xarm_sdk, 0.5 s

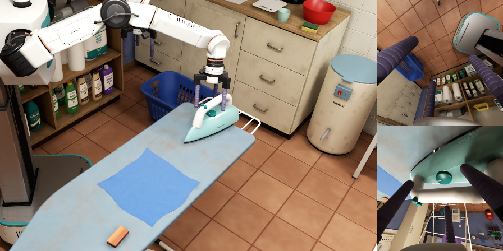R 777 -286 999, -3 -36 -93, 41 85 -34, 108. L 499 51 1055, 0 -1 -100, -86 -50 1, 116. Camera 438 -1563 1950, 15 76 -63, 99 -13 8
right.set_servo_cartesian([776.7, -286.2, 998.8, -159.7, 6.8, 156.7])
right.set_gripper_position(791)
left.set_servo_cartesian([498.8, 50.9, 1055.1, 179.7, -0.3, -59.7])
left.set_gripper_position(850)

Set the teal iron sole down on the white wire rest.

right.set_servo_cartesian([775.9, -291.4, 985.5, -159.7, 7.0, 156.8])
left.set_servo_cartesian([498.1, 51.4, 1055.4, 179.7, -0.4, -59.7])
